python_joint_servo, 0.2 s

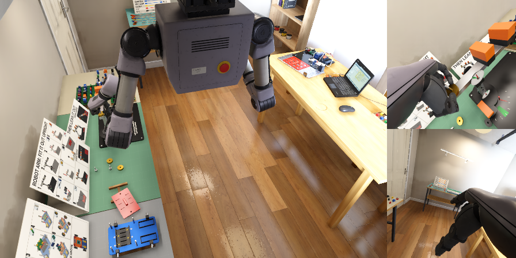R joints -8 14 136 10 -64 29, 473 -277 1246, 43 27 -86, 90 -22 38, 96, tips 15 -12 123, 26 105 124, 5 106 125, -16 106 122, -40 102 103. L joints -25 21 121 -17 -89 85, 295 440 1070, 4 -2 -100, -26 -97 1, 10, tips 15 -29 108, 22 -64 109, 5 -43 74, -11 -40 66, -27 -37 60. Torso joints 795. Base. Camera -835 262 1947, 70 -19 -69, -27 -96 0
right.servo_j([-0.139, 0.247, 2.371, 0.177, -1.117, 0.505])
right.gripper.move(0.096)
right.move_thumb(0.015, -0.012, 0.123)
right.move_index(0.026, 0.105, 0.124)
right.move_middle(0.005, 0.106, 0.125)
right.move_ring(-0.016, 0.106, 0.122)
right.move_little(-0.040, 0.102, 0.103)
left.servo_j([-0.434, 0.362, 2.113, -0.299, -1.553, 1.486])
left.gripper.move(0.010)
left.move_thumb(0.015, -0.029, 0.108)
left.move_index(0.022, -0.064, 0.109)
left.move_middle(0.005, -0.043, 0.074)
left.move_ring(-0.011, -0.040, 0.066)
left.move_little(-0.027, -0.037, 0.060)
torso.move(0.795)
base.move(0.000, 0.000, 0.000)

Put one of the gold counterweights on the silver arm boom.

right.servo_j([-0.139, 0.248, 2.372, 0.177, -1.118, 0.506])
left.servo_j([-0.434, 0.362, 2.113, -0.299, -1.553, 1.485])
left.gripper.move(0.014)
left.move_thumb(0.015, -0.025, 0.108)
left.move_index(0.022, -0.068, 0.109)
left.move_ring(-0.011, -0.040, 0.067)
